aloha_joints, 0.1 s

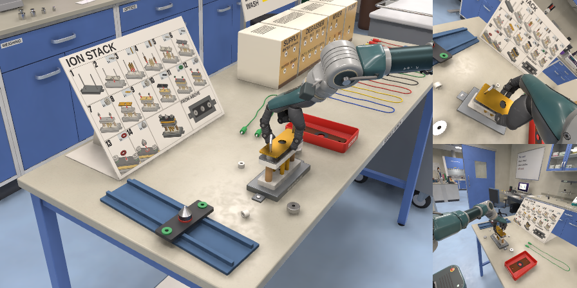R joints 85 95 -90 124 -118 58 -133, 448 -373 106, 1 1 -100, 99 -16 1, 42, tips 14 17 124, 23 74 126, 6 74 126, -10 43 56, -22 42 51. Torso joints 673. Base. Camera 167 528 636, 38 -78 -50, -90 -44 0
[1.490, 1.654, -1.567, 2.161, -2.068, 1.011, -2.319, 0.44, 0.014, 0.017, 0.124, 0.023, 0.074, 0.126, 0.006, 0.074, 0.126, -0.010, 0.043, 0.056, -0.022, 0.042, 0.051, 0.673, 0.000, 0.000, 0.000]

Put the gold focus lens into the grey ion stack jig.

[1.514, 1.658, -1.523, 2.166, -2.016, 1.064, -2.349, 0.48, 0.014, 0.015, 0.124, 0.023, 0.077, 0.126, 0.006, 0.077, 0.126, -0.010, 0.043, 0.055, -0.021, 0.041, 0.052, 0.673, 0.000, 0.000, 0.000]
